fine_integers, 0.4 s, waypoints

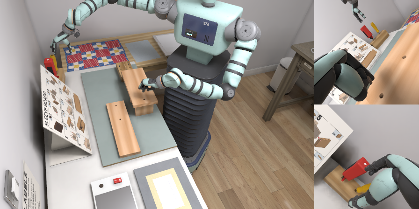R 495 -579 1127, -1 1 -100, 70 -71 -1, 64, tips 12 1 105, 17 79 107, 3 78 105. L 424 -112 1029, 4 -34 -94, -38 86 -33, 0, tips 18 -37 68, 14 -40 104, 5 -37 62. Base. Camera 1214 400 1867, -62 -34 -70, -52 85 5
49492,-57882,112736,-28952,-11857,109,6448,1240,143,10469,1725,7937,10699,325,7766,10478,42366,-11168,102907,6063,-30079,5440,0,1807,-3710,6766,1449,-3987,10447,484,-3694,6236,0,0,0

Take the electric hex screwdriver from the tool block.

54254,-62056,111903,-29046,-12007,72,5474,1334,1591,10417,1731,7713,10655,325,7271,10478,42357,-11155,102906,6055,-30073,5442,0,1803,-3721,6773,1467,-3900,10405,485,-3694,6226,0,2,-3
